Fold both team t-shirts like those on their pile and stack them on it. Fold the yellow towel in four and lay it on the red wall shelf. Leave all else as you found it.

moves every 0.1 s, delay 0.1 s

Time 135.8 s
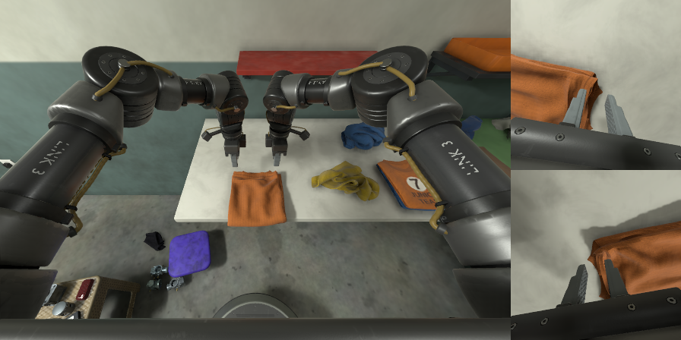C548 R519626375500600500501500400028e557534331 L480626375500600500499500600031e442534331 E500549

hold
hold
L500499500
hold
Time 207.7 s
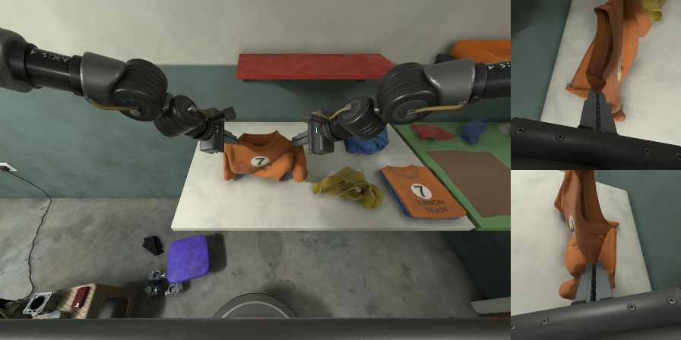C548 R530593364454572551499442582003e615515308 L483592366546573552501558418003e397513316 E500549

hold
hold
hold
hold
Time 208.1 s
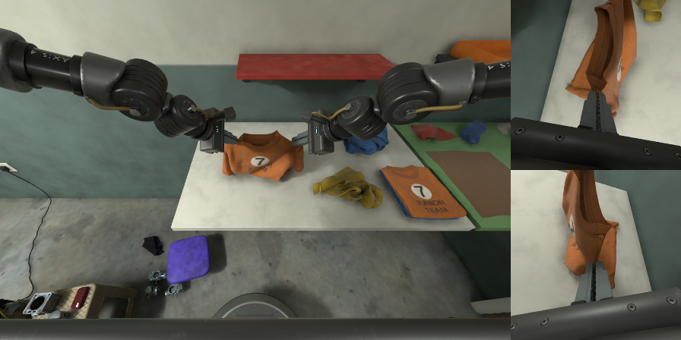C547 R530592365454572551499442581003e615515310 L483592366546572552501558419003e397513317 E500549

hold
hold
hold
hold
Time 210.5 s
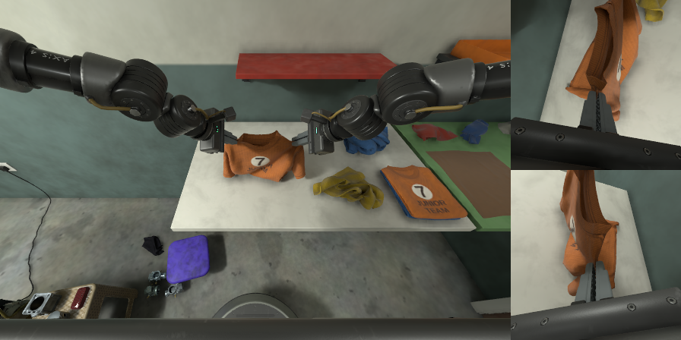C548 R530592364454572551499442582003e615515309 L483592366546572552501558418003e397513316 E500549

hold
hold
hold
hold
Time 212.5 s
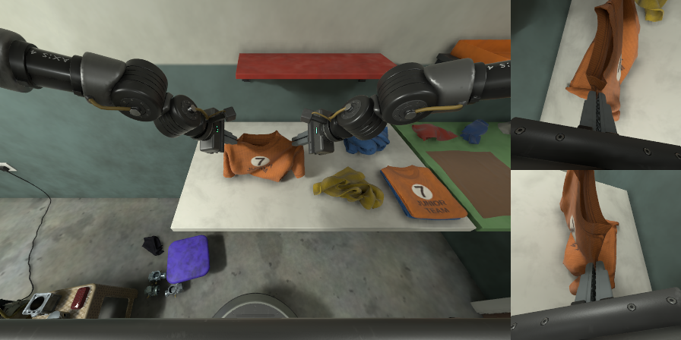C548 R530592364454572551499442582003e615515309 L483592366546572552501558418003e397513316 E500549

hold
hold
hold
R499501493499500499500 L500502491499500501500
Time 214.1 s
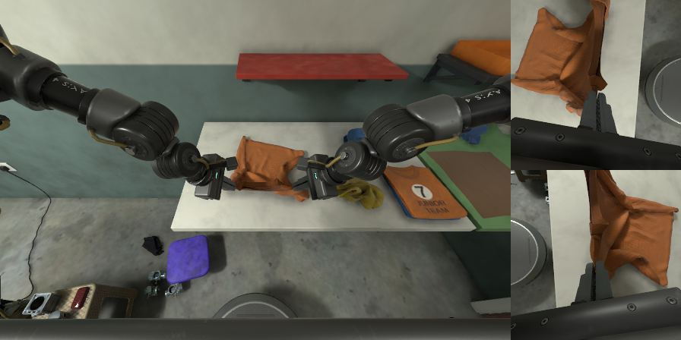C548 R530614333459586531488461591003e613522313 L482613333541586531489539408003e402517320 E500549

R499532477494497497500 L498534476494503502500
R499532480495497498500 L499535476494503502500e509526510
R500532481495498498500 L500535478495502502500e508528510
R501534481495498498500 L501535481495502502500e503538509
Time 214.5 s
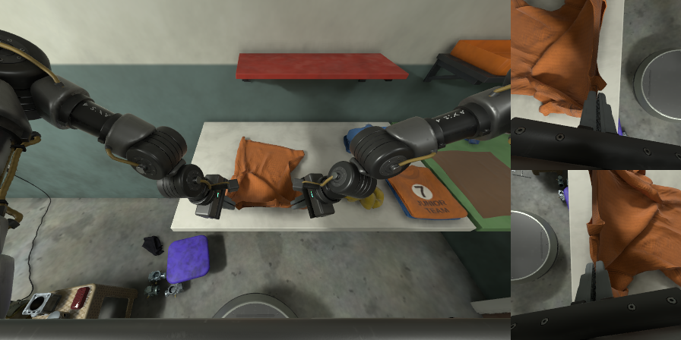C548 R529626325460589522483469593003e610530318 L481626324540589523484531406003e405526324 E500549

R501533482495498498500e501537506 L500534484495502502500e499543507
R500529487496498499500e504536503 L498528489496502501500e498534504
R500522492497499499500 L498521493497501501500
R500511496 L500511496
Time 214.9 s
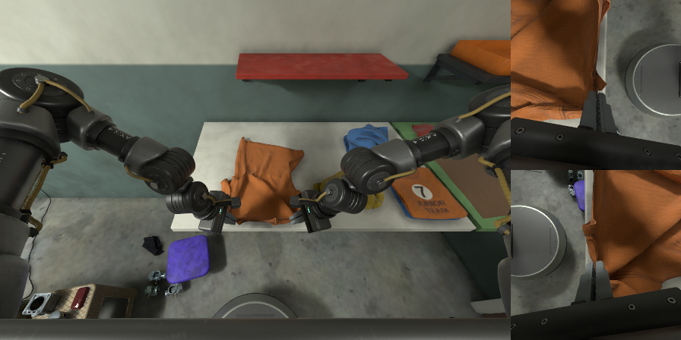C548 R529639319462591516480475595003e610543320 L481639318538591517481525405003e405541327 E500549

L500504498
R500500499
hold
hold
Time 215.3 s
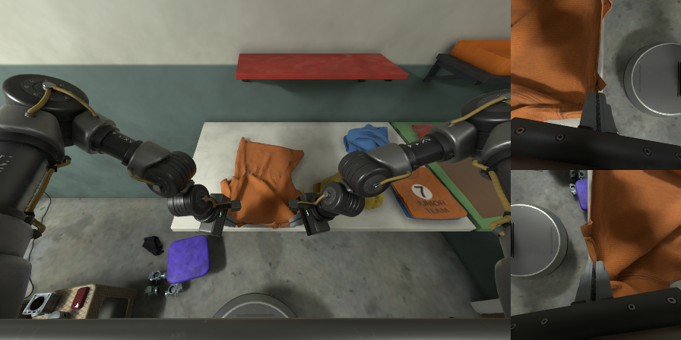C548 R529641318462591515480476595003e609546321 L481641318538591516481524405003e405543327 E500549

hold
R500500496499500500515
R499500492498500500519
R500499488497501501500
R501496489496504501512
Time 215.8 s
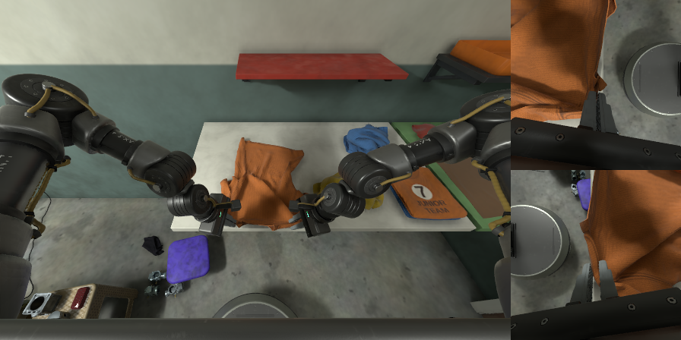C548 R529641316462591514480477595019e609546321 L481641318538591516481524405003e405543327 E500549

R502486493497509502500
R502475499498514503500
R502467503500517504500
R503465506500517503500e498464496
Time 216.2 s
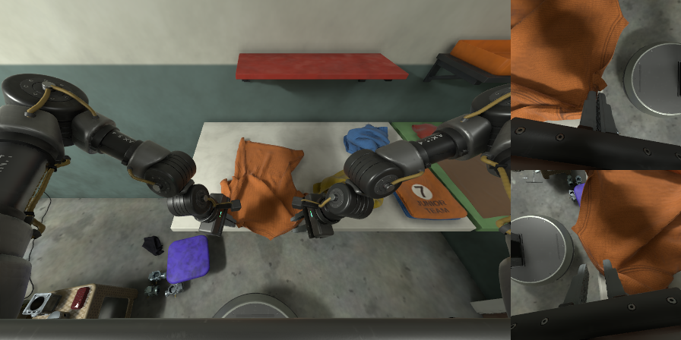C548 R530634314461591516494480598024e610543320 L481641318538591516481524405003e405543327 E500549

R505471509499518503500e498467495
R506480512498518503505
R507487517497519503500
R508489522496519503500
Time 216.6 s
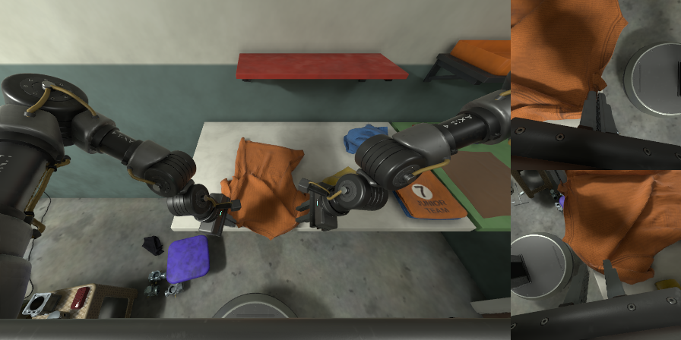C548 R532624318462589524518482597028e611531318 L481640318538591516481524405003e405543327 E500549

R508490529496519503500
R508491534496519503500
R508490537497519502500e501488496
R510490539497520502500e501487496
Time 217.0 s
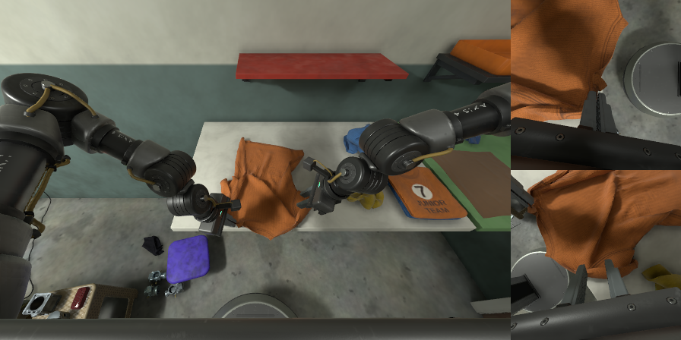C548 R535621328465589528540487591029e613527315 L481640318538591516481524405003e405543327 E500549

R511490540497519503503e501490496
R512490542496519503500
R512493542496519503500
R511497541497519503495
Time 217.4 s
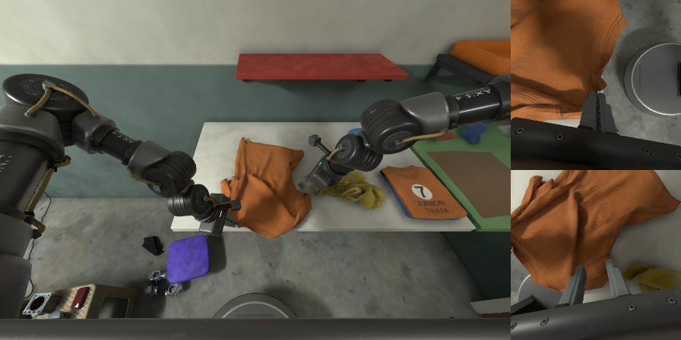C548 R539617345470590532565495576032e613523314 L481641318538591516481524405003e405543327 E500549

R510499540497520502500
R510499539498520502500
R510501541499519501500e487501508
R510504542501519501500e484504510
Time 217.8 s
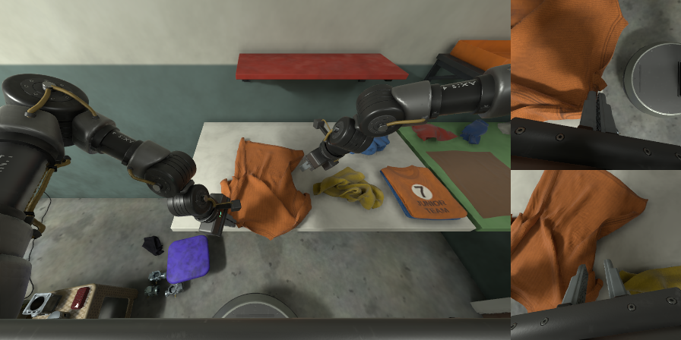C548 R543616359475590536581499558027e611524315 L481641318538591516481524405003e405543327 E500549

R509506544502520500500e481506512
R507509543502520500500e478510514
R506512544502520500500e476513515
R507514544502520500500e473516516
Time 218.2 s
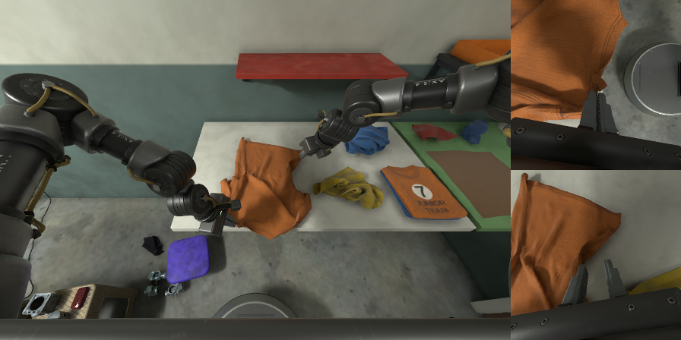C548 R546618376484590542593500535027e604526320 L481640318538591516481524405003e405543327 E500549

R508517544502520500500e473519515
R508519543502520500500e470521515
R510523543502520500500
R510524542502519500500
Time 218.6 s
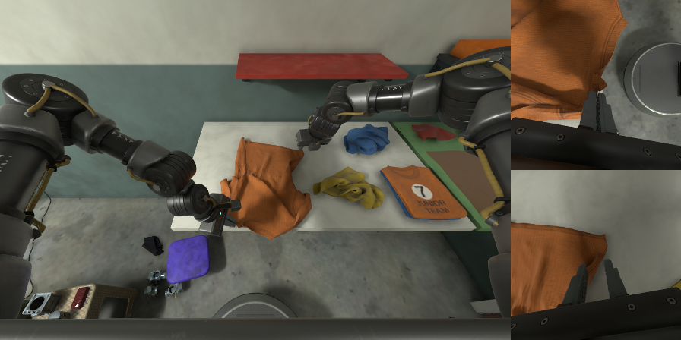C548 R550626395497589546600500506027e593533326 L481641318538591516481524405003e405543327 E500549

R509521536502516500500
R505514526502511500500e479526507
R502506513501506499500e489518503
R501502504e496510501
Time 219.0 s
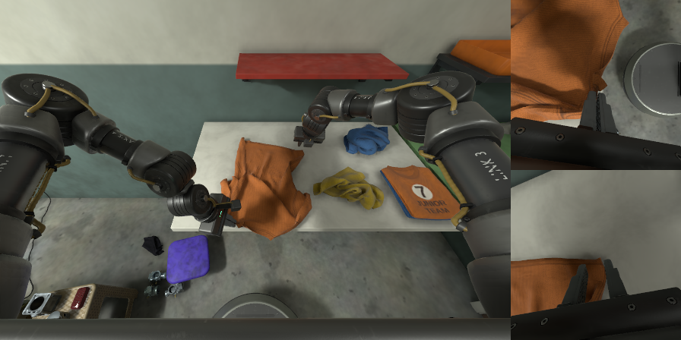C548 R553633408506588547599500486027e582543330 L481641318538591516481524405003e405543327 E500549

Re499501500
hold
hold
hold
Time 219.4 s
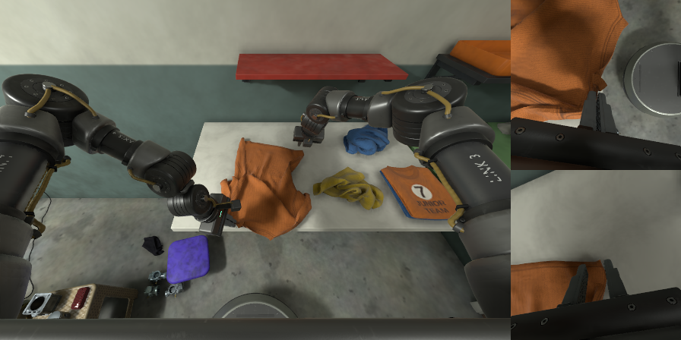C548 R553633408507588547599500486027e581546331 L481641318538591516481524405003e405543327 E500549

hold
R501511501
R501523502
R501532502
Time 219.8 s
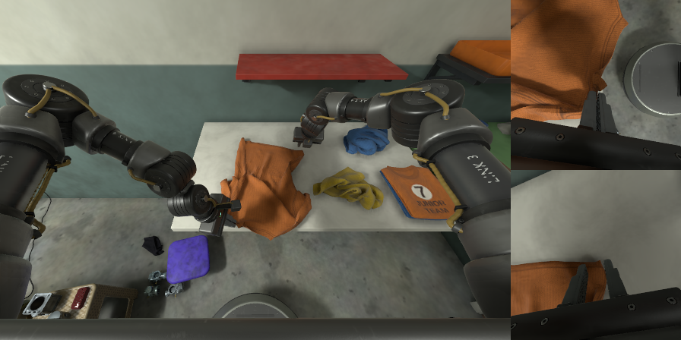C548 R553636409507588547599500486027e581547331 L481641318538591516481524405003e405543327 E500549

R501530503500500500495
R500519502
R498506501501500500491
R496501500
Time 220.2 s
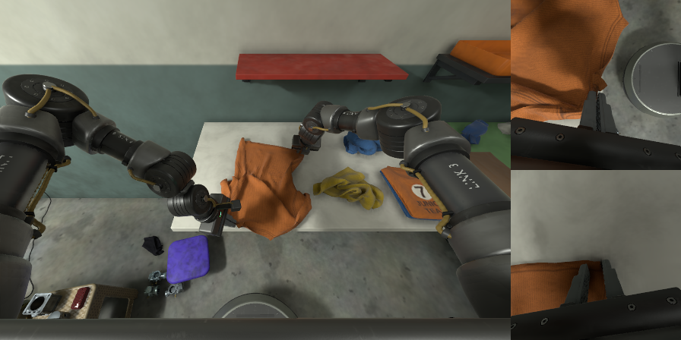C548 R553645409507588547599500486016e578555331 L481641318538591516481524405003e405543327 E500549

R496500501500500500495
R495500501
R496500501500500500497
R496500501
